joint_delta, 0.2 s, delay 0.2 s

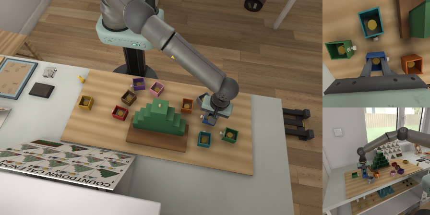R joints -31 67 43 61 -43 66 81, 469 524 47, 0 0 -100, -17 -99 0, 27. Torso joints 475. Base. Camera 855 366 819, -45 -7 -89, -18 98 2

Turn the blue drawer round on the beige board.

R499482501496509522496497 B500500500
